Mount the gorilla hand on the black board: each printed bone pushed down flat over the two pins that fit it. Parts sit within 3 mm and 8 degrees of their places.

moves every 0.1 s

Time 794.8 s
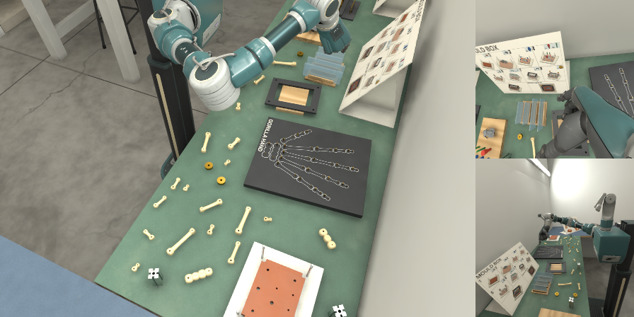C553 R573647472501554584565564458072t515488623i515606624m506544575r490540566l478539560e488633402

R525488501546530517500e487503493
R531484488549534519500e486503493
R536482474552537520500e486503493
R540483458554541521500e485502493
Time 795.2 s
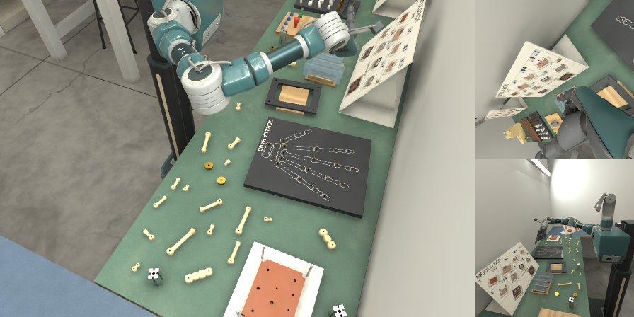C553 R587639466540494592530595493072t515488623i515606624m506544575r490540566l478539560e483633400

R543487440555543522500e484503493
R542494421557545522500e484505493
R537502404559547522500e483506493
R527513390560549520500e484503494
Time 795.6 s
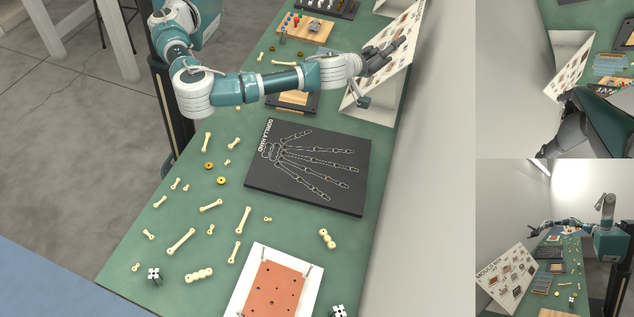C553 R606636430589463528517581556072t515488623i515606624m506544575r490540566l478539560e477634397

R514524379560550517500e482505494
R500533374560551514500e484504495
R486537377559551510500
R475536388558550505500
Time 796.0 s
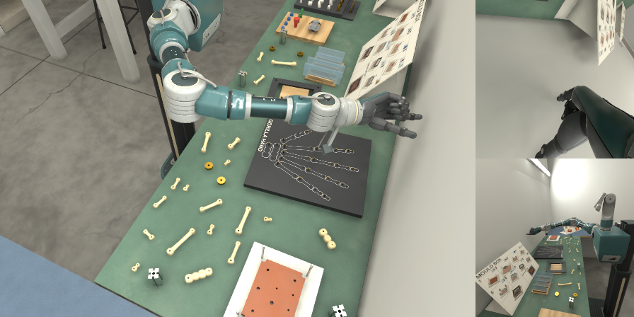C553 R606649382586488450551534579072t515488623i515606624m506544574r490540566l478539560e471635395

R468532404556548500500
R465528416553548496500
R469528422551549494500i502481509e506500501
R474529430549550494500i499472513e511498503
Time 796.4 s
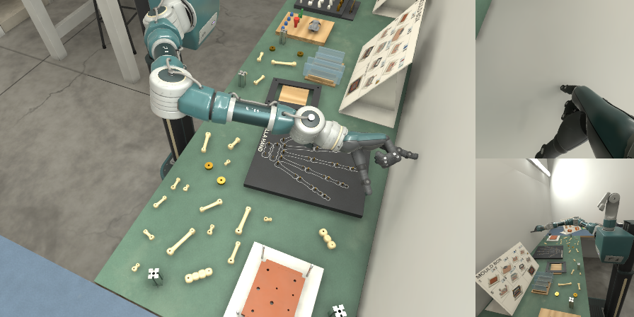C553 R586662352546544423589475539086t515488623i527633608m506544574r490540566l478539560e466635395

R476532439546551495500i495463517e515497504
R476536446544553497500i485458520e519495505
R519498517488487502500i491478506e493500499 B500500500
Ri496498500
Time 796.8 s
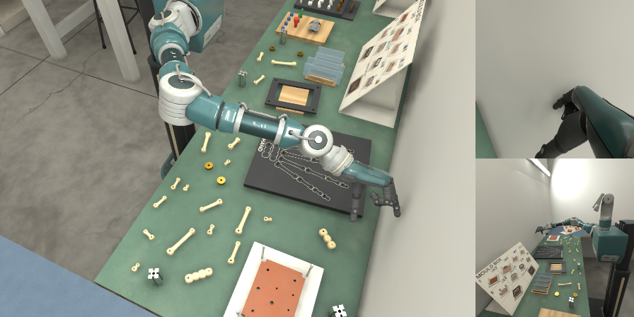C553 R585670342536560428593468519061t515488623i516583628m506544574r490540566l478539560e467634394

Ri497514498
R500491509i499514497
Ri501511497
R499501501i502508498
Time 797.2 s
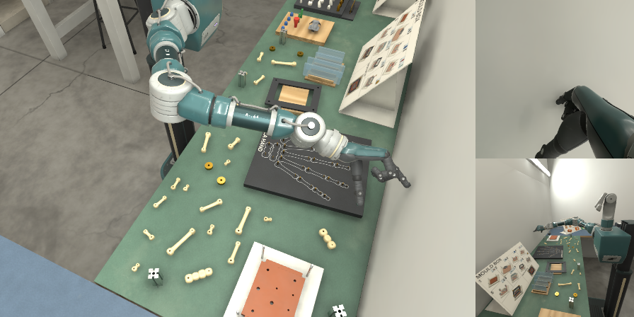C553 R584665347540554426591469527068t515488623i514598626m506544574r490540566l478539560e464634394

R490504502i502510497
R483506504501501500500i502509497
R480506504505506499500i501503499
R481505503510511499500i500501500
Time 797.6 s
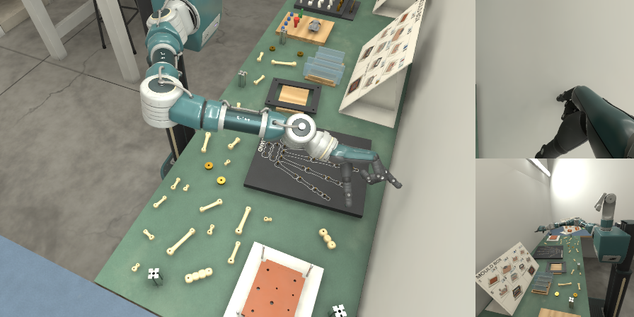C553 R578668347536557426592467520072t515488623i516605624m506544574r490540566l478539560e458637393

R484506502513514499500
R486507501514515498500
R486506501514515498500
R486506500513515498500
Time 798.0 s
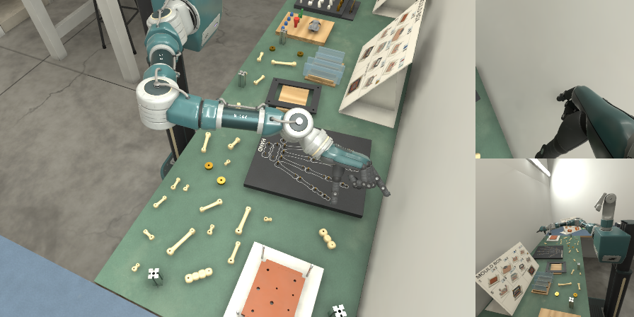C553 R572671347523570433593464494072t515488623i516606624m506544574r490540566l478539560e456638393

R488505500513515499500
R489507499513515499500
R490506498514515498500
R489506498514515498500
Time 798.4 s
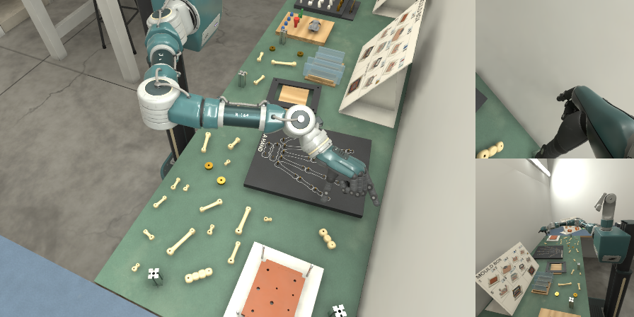C553 R567675347512582444588465468072t515488623i516606624m506544574r490540566l478539560e457638393

R490506498514515498500e506496501
R492507499513515499500
R492506498513515499500
R492506497513514499500
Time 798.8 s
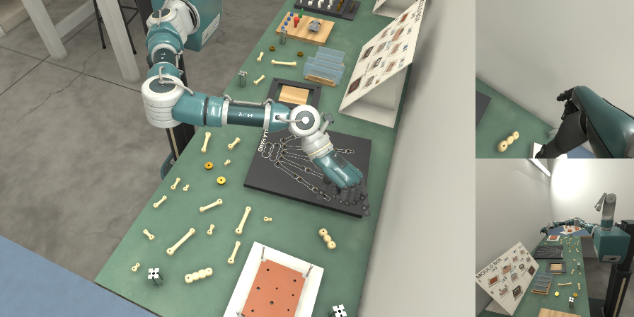C553 R563678346504591459578472445072t515488623i516606624m506544574r490540566l478539560e459637393

R492506495513515498500
R493507495513515498500
R494507496514515498500
R494507495514515498500
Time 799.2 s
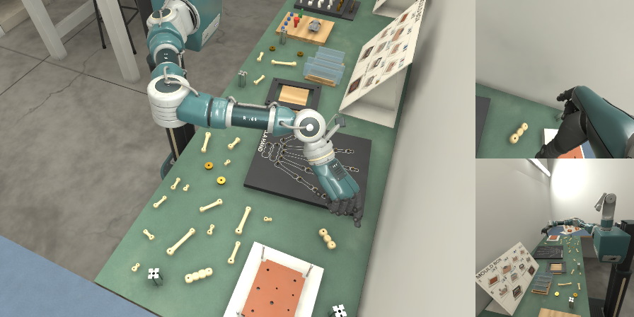C553 R560682344500597477564482425072t515488623i516606624m506544574r490540566l478539560e463637394

R495507494513515499500
R497507493513514499500
R499507493513514498500
R500507494512514498500
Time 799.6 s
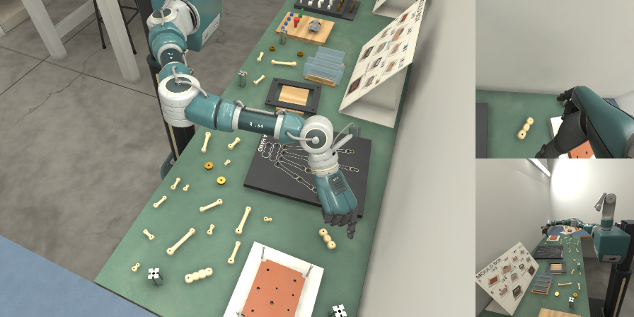C553 R560685341499600496547497412072t515488623i516606624m506544574r490540566l478539560e469638395

R500503497508509499500
hold
hold
hold
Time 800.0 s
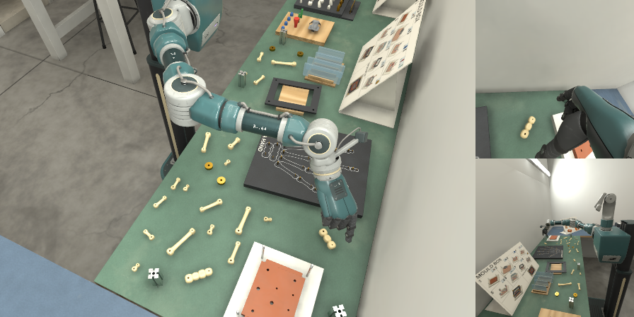C553 R560686341500600501542501409072t515488623i516606624m506544574r490540566l478539560e472638396

hold
hold
R499499503
hold
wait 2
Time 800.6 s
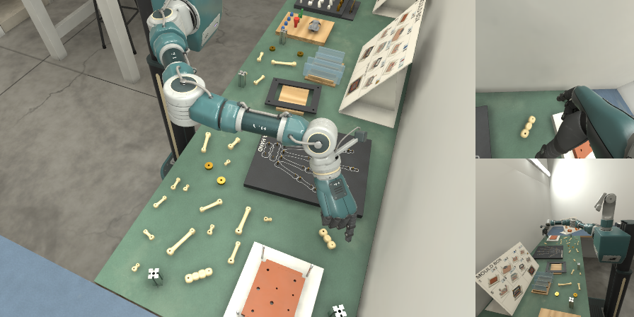C553 R560686341499600501542501409072t515488623i516606624m506544574r490540566l478539560e471638395

R499506502t500503501i500497501
R499515502t500509502i499492502e502504500
R499529502t500511501i500491501e502508500
R500537503t500506500i500493500
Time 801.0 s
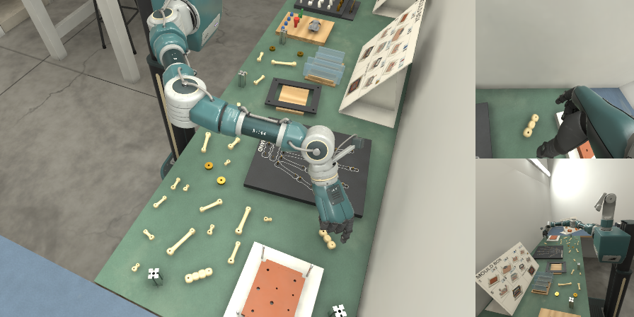C553 R560694341499600501542501409057t515498625i515596625m506544574r490540566l478539560e471640395

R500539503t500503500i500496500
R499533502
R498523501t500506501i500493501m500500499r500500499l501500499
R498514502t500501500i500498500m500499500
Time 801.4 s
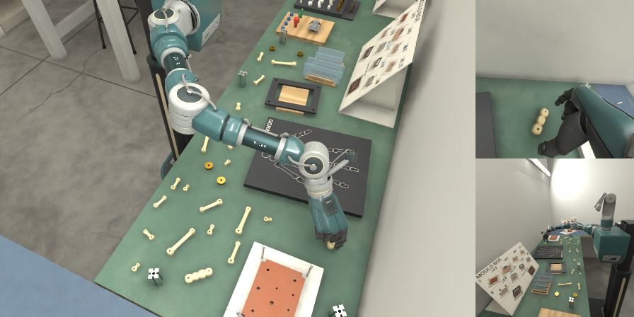C553 R560706342499600501542501409053t515500625i515592626m506544574r490540566l479539560e472645395

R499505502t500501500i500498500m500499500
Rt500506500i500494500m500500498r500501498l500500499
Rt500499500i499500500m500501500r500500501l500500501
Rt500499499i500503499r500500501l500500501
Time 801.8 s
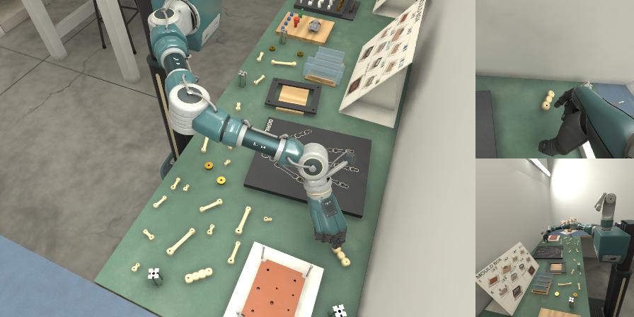C553 R560707342499600501542501409048t515503625i515589626m506544574r490540566l479539559e472646395

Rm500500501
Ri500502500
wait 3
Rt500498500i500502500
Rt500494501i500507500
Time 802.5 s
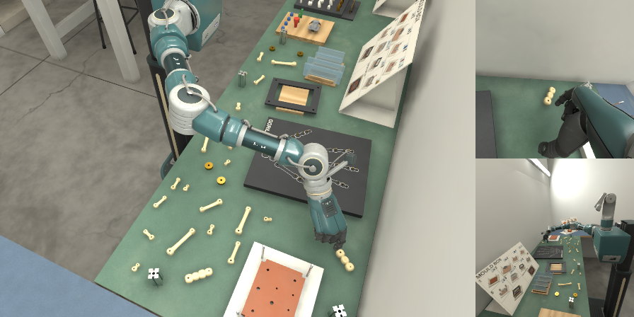C553 R560707342499600501542501409052t515501624i515593626m506544574r490540566l479539560e472646395

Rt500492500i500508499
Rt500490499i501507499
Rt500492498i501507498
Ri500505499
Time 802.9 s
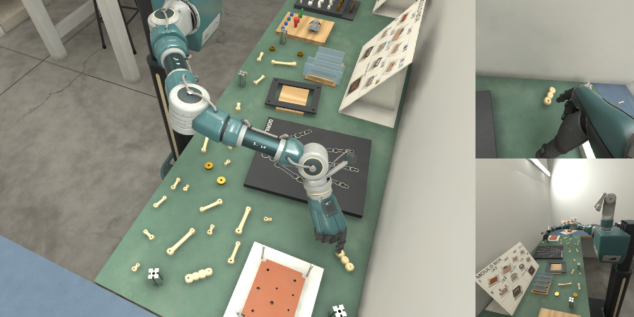C553 R560707342499600501542501409069t515490624i516603624m506544574r490540566l479539560e472646395

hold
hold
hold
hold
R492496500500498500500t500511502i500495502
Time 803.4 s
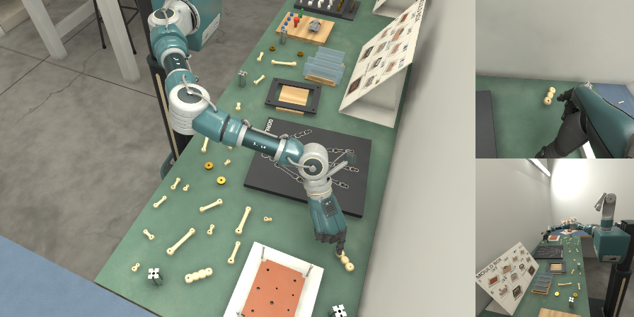C553 R560707342499600501542501409071t515488623i515605624m506544574r490540566l479539560e472646395

R484492499500495500500t500516501i500489501
R468484495500490500500t500516497i500489501
R456477493500486500500t500512491i500488496
R445471492500483500500t501512484i500488488
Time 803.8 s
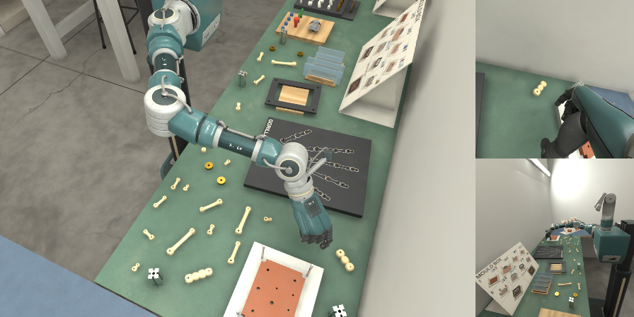C553 R546700339499600500556501417042t516509618i515588623m506544574r490540566l479539560e459644393

R442468494500481500500t501509486i501487483
R442468494500480500500t500511491i501490487
R442470493500479500500t500511497i501490494
R439478491501478500500t501511499i501490499
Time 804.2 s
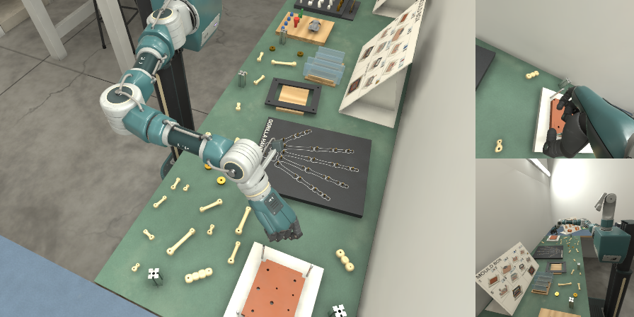C553 R522688336499600499576500436020t516523606i517573608m506544574r490540566l479539560e435643393

R437488490501477500500t501505500i501497500
R440506490500479500500t500498499i500499499m500500499r500500499l500500499
R448523492500482500500t499494500i500498500m500500501r499500500l500500499
R464537496500488500500t500500501i500495500l501500500
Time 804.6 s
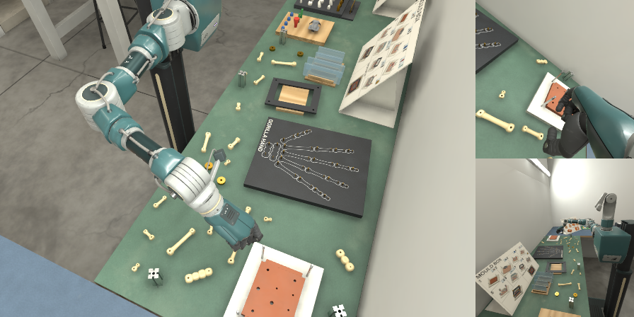C553 R500693332500600500591500459018t516523606i517569607m506544574r490540566l479539559e420645397

R480543499500493500500t500503501r500500501l500500501
R492540501t501504500i501497500
R495531500500498500500t501504499i500498500
R497520500i500500501m500500499
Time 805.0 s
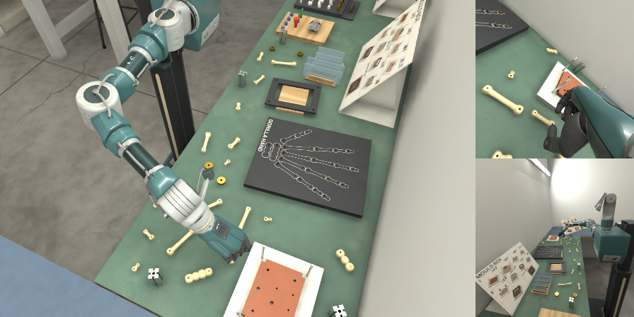C553 R496708331500600500593500463011t517528606i518565608m506543575r490540566l478539560e418646398

R498512501i500497499r500500499l500500499
R499505502i500499500
Ri500498499
Rt500501500i500501500l501500500
Rr500500501
hold
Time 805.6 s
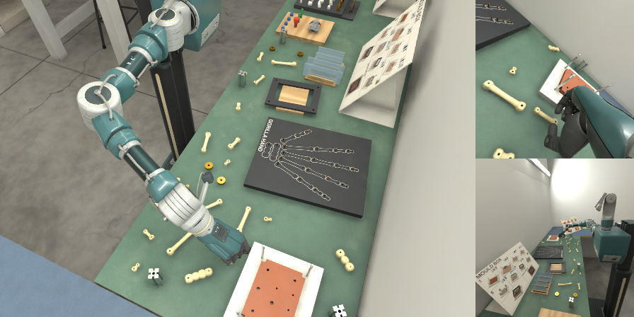C553 R496710331500600500593500463009t518530606i518564607m506543574r490540566l479539559e419646398

R503504502
R509513502
R511519503500501501500
R507517502
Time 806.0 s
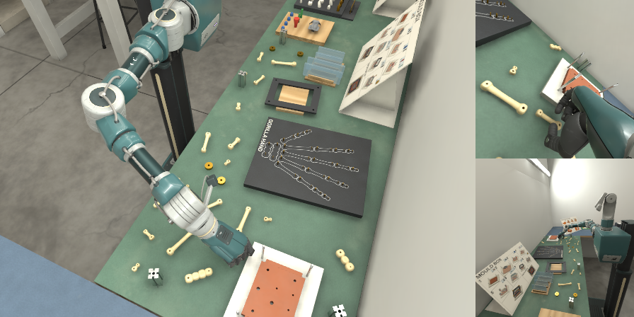C553 R499715331499600500593501463009t518530606i518565607m506543574r490540566l479539559e422647397

R501512502
R498509502
R498511501i500501501
R501507500i499502502
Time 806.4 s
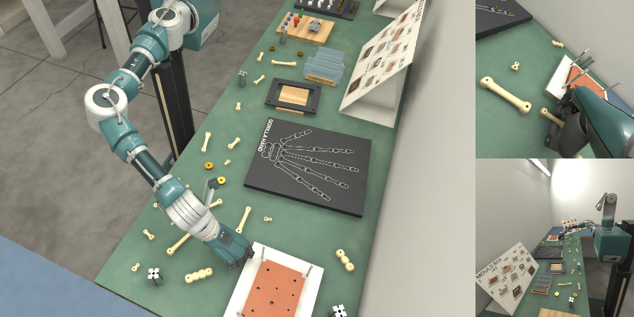C553 R499718331500600499593500462008t518530606i518562606m506543574r490540566l479539559e422647396

R501506501
Ri499504502
Ri499505502
hold
Ri499506503
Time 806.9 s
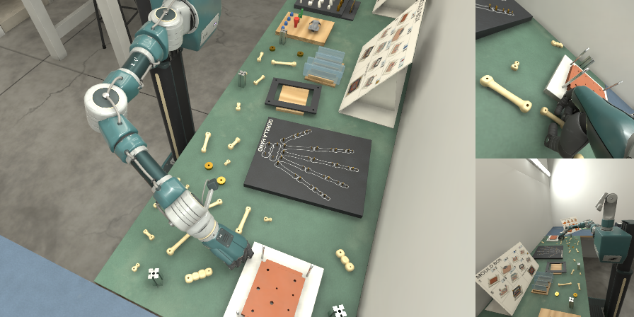C553 R498719331501600499593499462007t518530606i518562607m506543574r490540566l479539559e422647396

Rt500502500i500501502
R503504500t500505500i500497501
R504504501i500496500
Rt500504501i500496501
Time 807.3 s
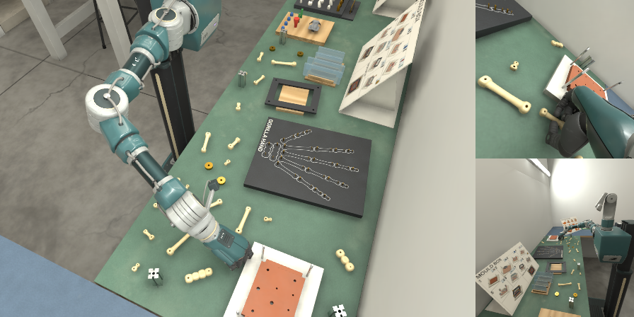C553 R499719331501600499593499462000t518534606i519556607m506543574r490540566l479539559e423647396

R503503502t500502500i500497501
Rt500498500i500501501
Rt500500498i500500499m500500499r500500498l500500499
Rt500502498i500500499m500500497r500500497l500500497
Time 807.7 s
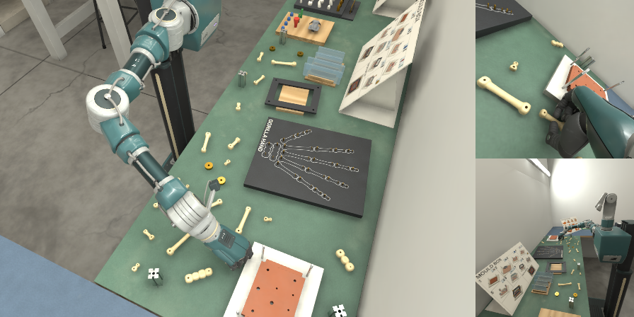C553 R499719331500600499593499462000t518534606i519554606m506543573r490540565l479539559e423647396

Rt500504499i500499500m500500497r500500497
Rm500500497r500500497l501500497
Rt500503499m500500497r500500497
R501501502m500500497l500501498
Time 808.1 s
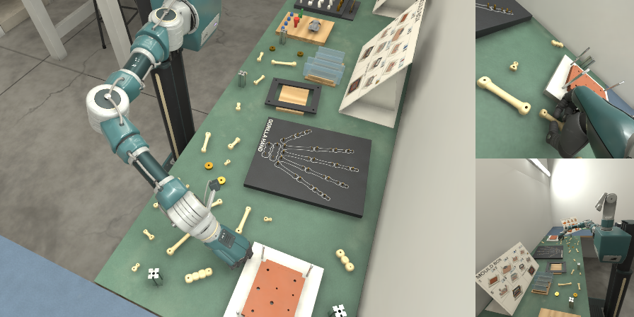C553 R499719331500600499593500462000t518534607i519554607m506543569r490540561l479539555e423647396

R501499502m500500497r500501498
R501496502
R501491502
R500484503r499501499l500501499
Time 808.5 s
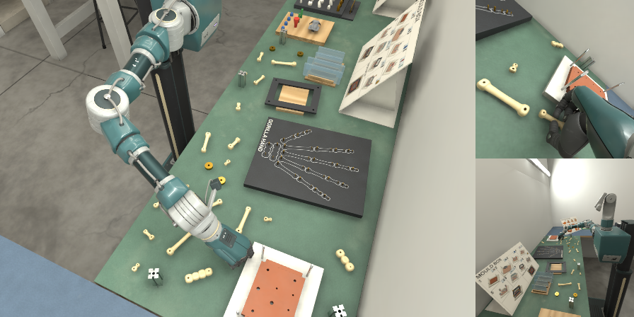C553 R500717331499600500593501463000t517535606i519555607m506543567r490541560l479540554e423647396

R499480503t501504499i501497499m500501500
R498485503
hold
Rt500503498
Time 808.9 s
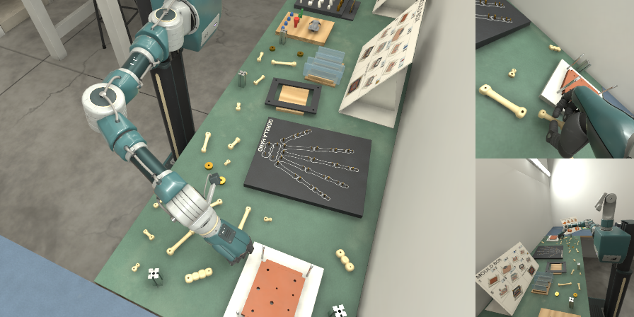C553 R499713331499600500593501462000t518535607i519555608m506544567r490541559l478541553e421646397

hold
hold
R496498502
R493497502
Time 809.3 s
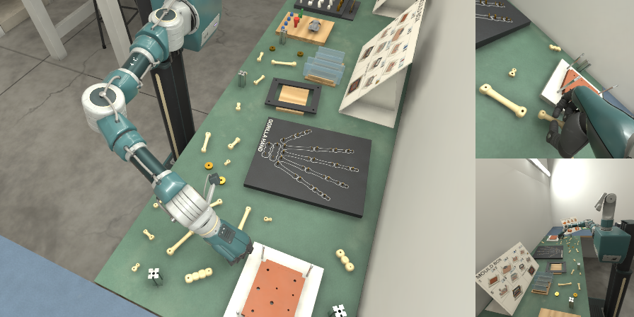C553 R499713331499600500593501462000t518535606i519555608m506544567r490541559l478541553e421646397

R488498502
R486499503
R488500503
R493501503
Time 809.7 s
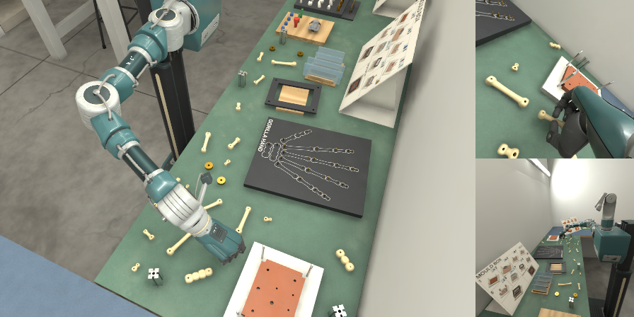C553 R494713332499600500593501462000t518535606i519555608m506544567r490541559l478541553e418646398

R496506502
R498511501
R500512500
R500510501
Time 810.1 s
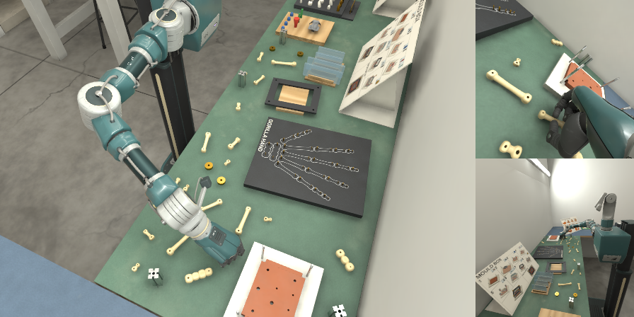C553 R494717331499600500593501463000t518535606i519555608m506544567r490541559l478541553e418646398

R500507502
R500505502
Rt501503499i500496497
hold
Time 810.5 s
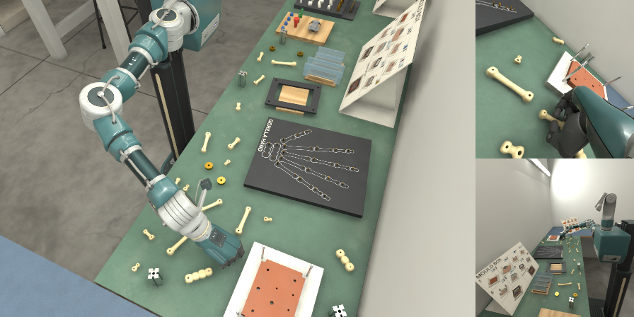C553 R494719331499600500593501462000t517535606i519554607m506544567r490541559l478541553e419647398

hold
hold
Rt501502499i501498499
Rt500501500i500499500
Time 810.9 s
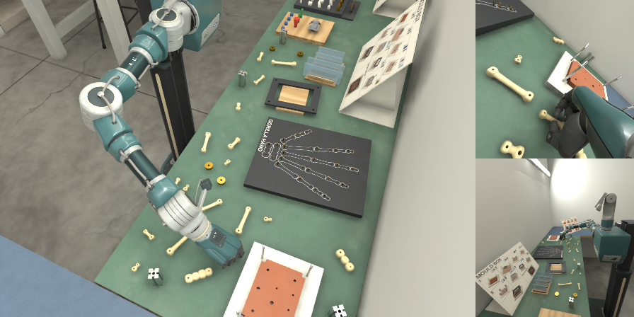C553 R494719331499600500593501462000t518535606i519554607m507544567r490541559l478541553e419647398

Rt500499500i500501500
hold
Rt500498500i500502500
Rt500497500i499503500
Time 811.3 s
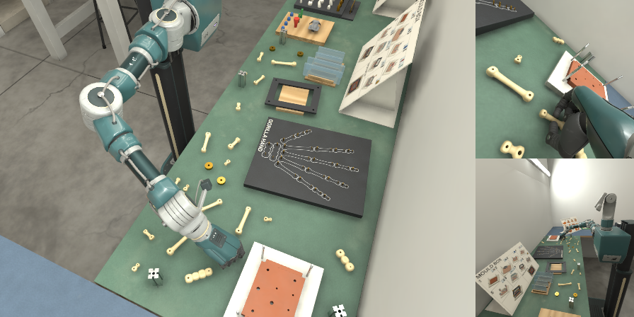C553 R494719331499600500593501462001t518533606i519555607m507544567r490541559l478541553e419647398

Rt500494500i499508500m500500501r500500501l500500501
Rt499491501i498512500m500500502r500500502l501498503
Rt500494501m500501503r500500503l501499504
Rt500498500m500500505r500501503l500500502
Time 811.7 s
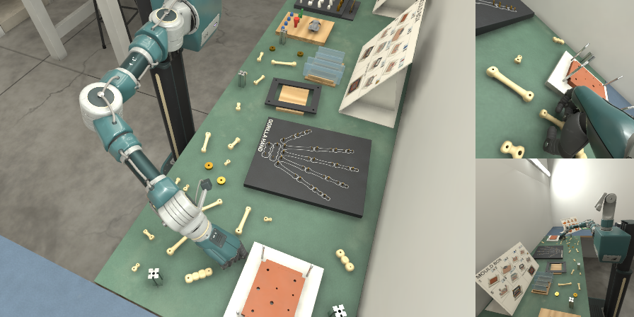C553 R494719331499600500593501462017t517524607i517568607m507545569r490541562l479540557e419647398

Rm500499505r500500502l500500502
Rr500500502
Rm500499502
R499498502r500500502l500500501
R499496502
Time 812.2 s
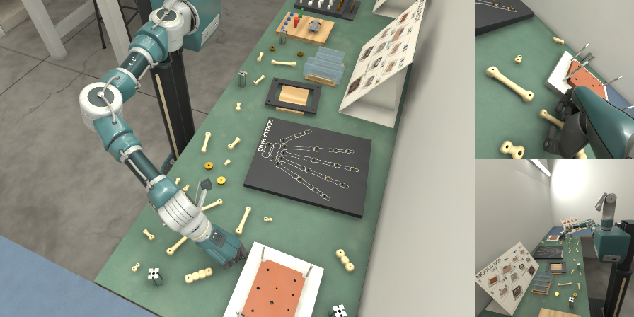C553 R494719331499600500593501462016t517525607i517568607m507543574r490541565l478540558e419647398

R500491502r500499501
R500487503r500499501l501499501
R499483502
R498481501
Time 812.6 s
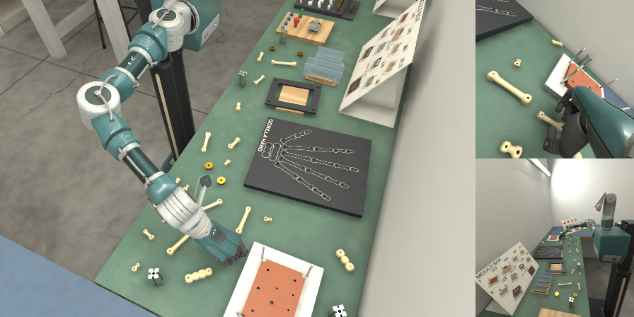C553 R494715332499600500593501462016t517525607i517568607m507543574r490540566l479539560e418646398

R499486501
hold
hold
R500499502
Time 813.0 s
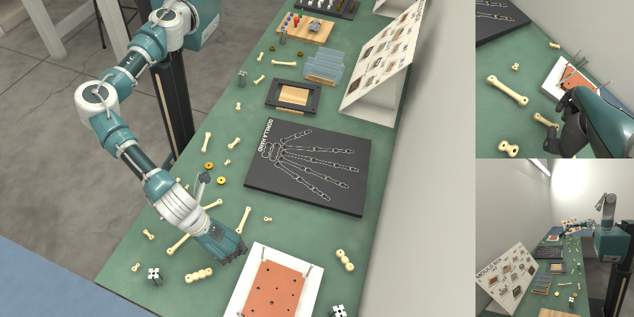C553 R493712331499600500593501462016t517525607i517568607m507543574r490540566l479539560e417646398

hold
R499499502t500503500i500498501
R497499502500499499500t500503499i500498500m500500499r500500499l500500499
R494500502500498499500t500502500m500501500r500500499l500501500
R492501501500498500500t500501499i500498499
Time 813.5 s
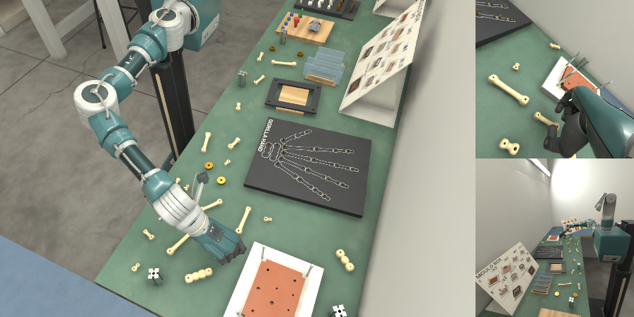C553 R492712332500600500593500464012t517527606i517567608m507543574r490540566l479539559e416646399

R492502501t500503499i501496499m500500499r500500499l500500499
R494501501500499500500t500501500i500500501m500500501r500500501l501500500
R496500501500499500500t500502500i500498500m499500500r500501500
Rt500500501i500500501m500500501r500500501l500500501
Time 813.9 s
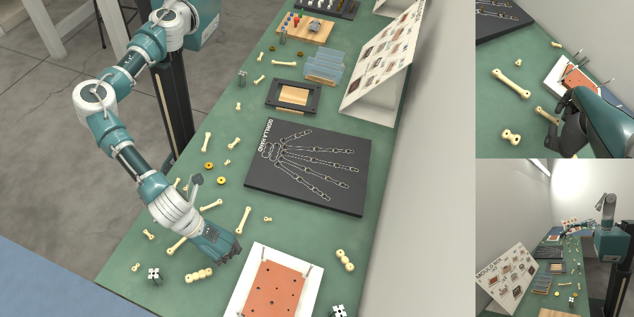C553 R490712331500600500594500465010t517529606i518565608m506544574r490540566l479539559e415645399

Rt500501500i500497499l500499500
Rt500499500i500501500
Ri500501500
R501500502
R506504502l500501500
R511509501
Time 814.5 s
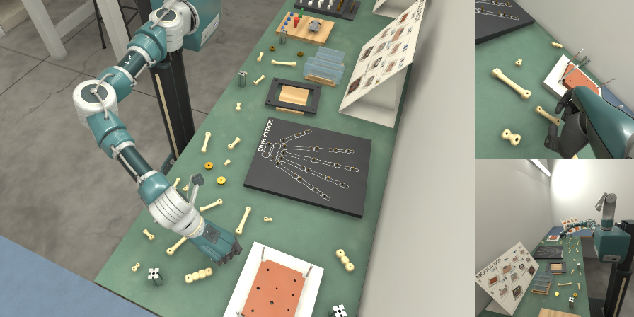C553 R491713331499600500594501465010t517529606i518565608m507544574r490540566l479539559e416646399

R510512501
R504512502
R500510502
R499508501
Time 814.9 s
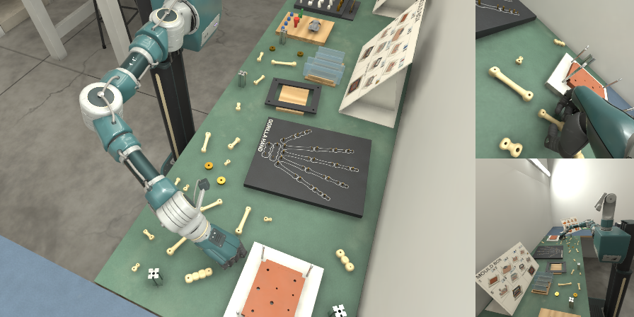C553 R493718331499600500594501465010t517529606i518565608m507544574r490540566l478539559e419647398

R500506501
R500503501
hold
hold
R500500503t500505501i500496501
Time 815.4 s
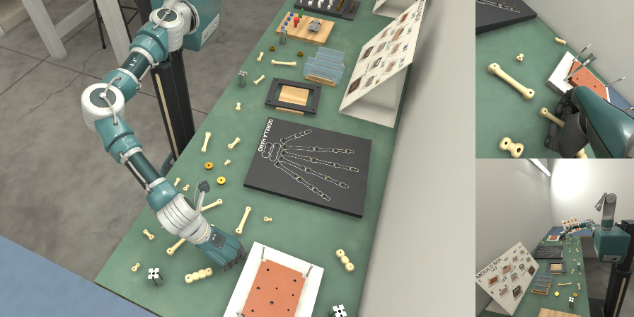C553 R494720331500600500594500465010t517529606i518564607m507544574r490540566l478539559e420647397

hold
R499500504t500504500i500496501
Ri500495500
hold
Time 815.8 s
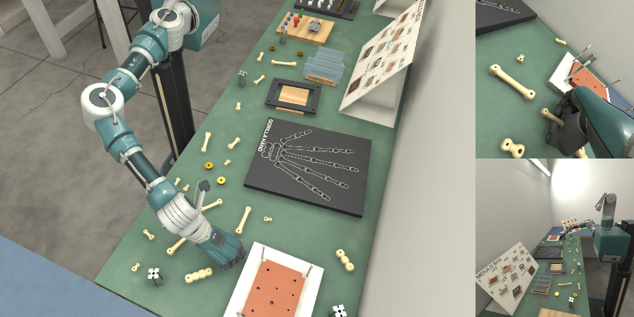C553 R494720332500600500594500465002t517534607i518560608m507544574r490540566l478539559e420647397

Rt500502500i500495500
Rt500502500i500495500
Rt500503500
Rt500500499i500499499m500500499r500500499
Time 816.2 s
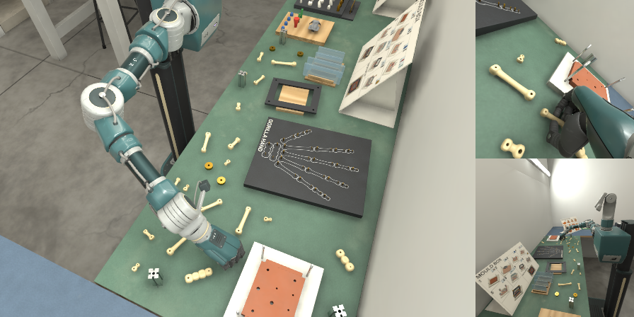C553 R494720332500600500594500465000t517535607i519556608m507544574r490540566l478539559e420647397

Rt501501498i501498498m500500497r500500497l501500498
R499499502
R499496502t500503499i500497500m500500497r500500497l501500497
R499492502t500503499m500500497r500500497
